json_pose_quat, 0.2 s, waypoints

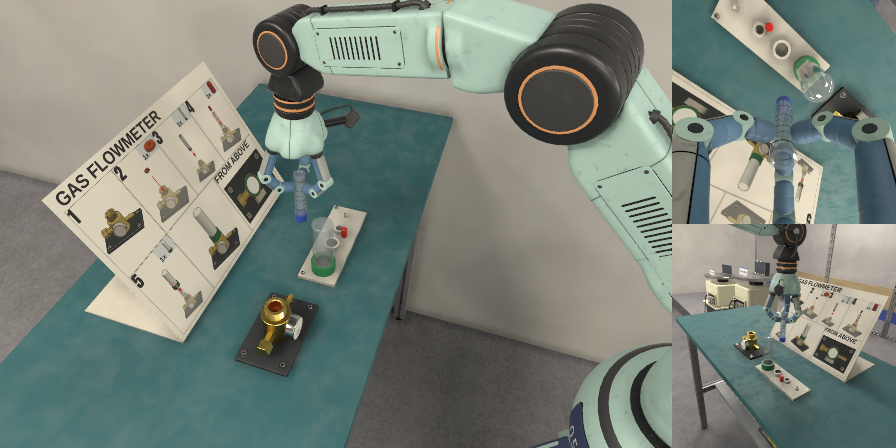R 482 -333 171, 0 0 -100, 18 98 0, 15, tips 0 -16 132, 13 7 132, -13 7 132. Camera 431 303 704, -1 -72 -69, -100 1 0
{"arm": {"position": [0.482, -0.333, 0.171], "rotation": [0.001, 0.088, 0.996, 0.000], "gripper": 0.015, "thumb": [0.000, -0.016, 0.132], "index": [0.013, 0.007, 0.132], "middle": [-0.013, 0.007, 0.132]}}

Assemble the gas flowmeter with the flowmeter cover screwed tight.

{"arm": {"position": [0.495, -0.311, 0.176], "rotation": [0.001, 0.071, 0.998, 0.000], "gripper": 0.000, "thumb": [0.000, -0.012, 0.129], "index": [0.007, 0.004, 0.128], "middle": [-0.007, 0.004, 0.127]}}
